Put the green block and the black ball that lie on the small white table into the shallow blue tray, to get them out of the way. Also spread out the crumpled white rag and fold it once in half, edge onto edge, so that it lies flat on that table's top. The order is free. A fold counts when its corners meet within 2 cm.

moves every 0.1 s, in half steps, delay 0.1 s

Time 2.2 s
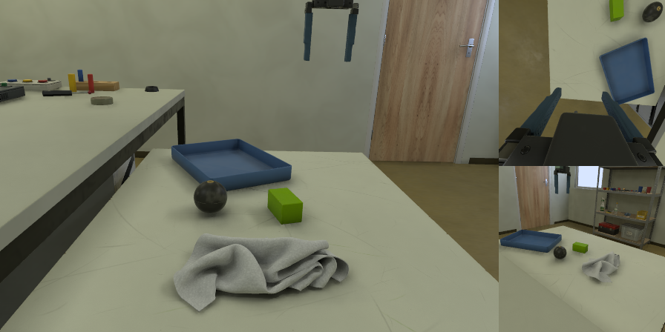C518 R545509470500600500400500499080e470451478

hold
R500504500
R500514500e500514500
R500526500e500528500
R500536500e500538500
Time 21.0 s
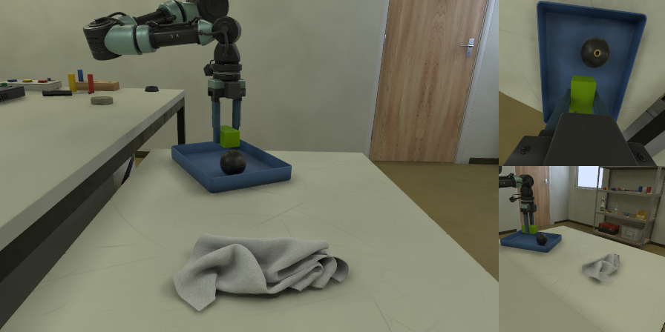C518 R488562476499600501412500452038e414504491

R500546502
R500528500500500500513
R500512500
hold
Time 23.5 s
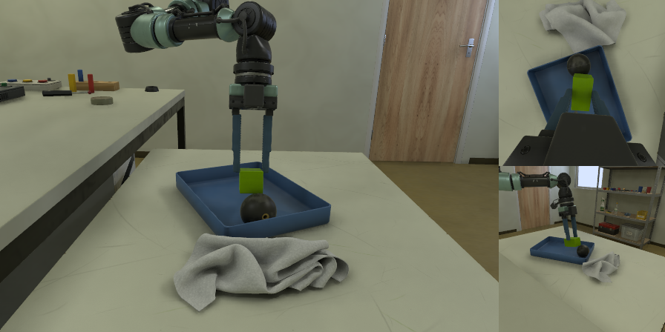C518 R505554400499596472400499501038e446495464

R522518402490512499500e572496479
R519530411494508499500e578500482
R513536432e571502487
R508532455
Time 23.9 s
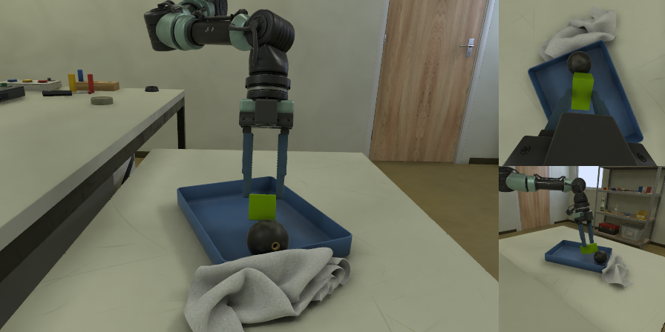C518 R509559381498595468400501508038e462495460

R505514477
R501504494
hold
hold
R495500507504492501500
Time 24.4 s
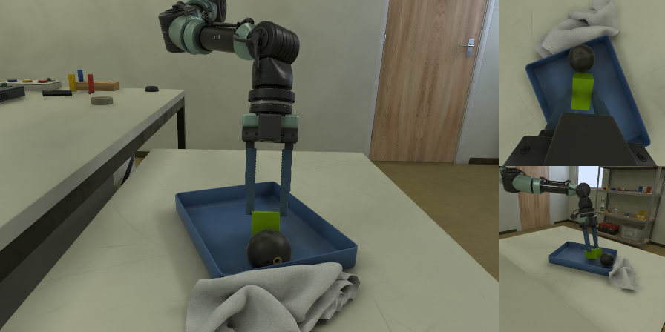C518 R509561378498595468400501508038e466495459

R492500515510484503500
R489500524516478502500
R484500530519474504500
R484500532521472503500
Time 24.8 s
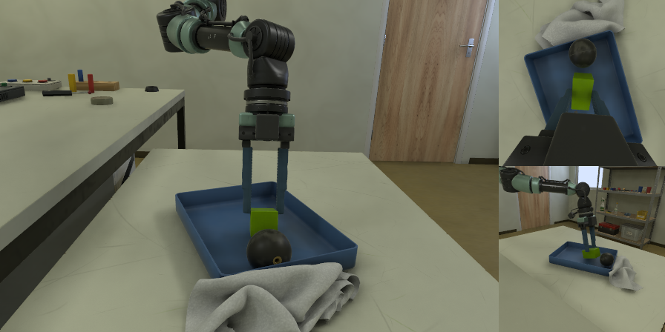C518 R507561382500597476400499494038e464495459

R484500532521470503500
R484500530521470503500
R484500528521472503500
R489502524517478504500
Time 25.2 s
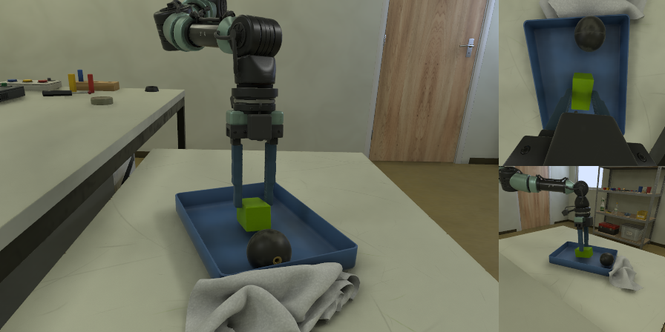C518 R504561389501600492404499472038e465494459

R492504519513484504500
R492510515508490503500
R494514513
R493516511
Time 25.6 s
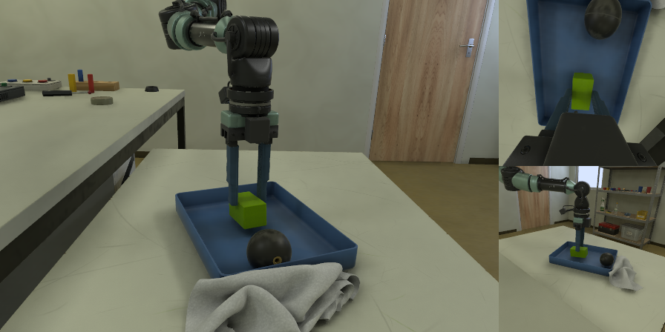C518 R502563393500600500408500462038e465494459

R497516508500500500540
R497514506500500500540
R498510500500500500536
hold
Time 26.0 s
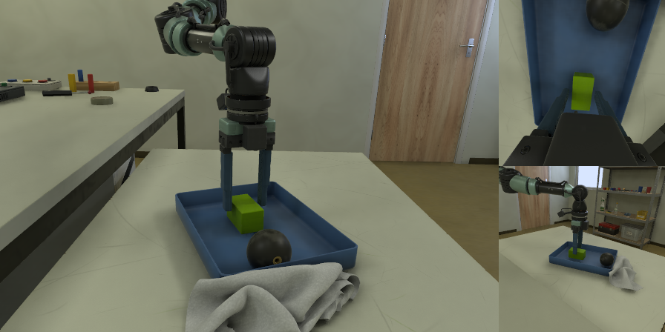C518 R501566395499600500408500461065e464496460

R502498500
hold
hold
hold
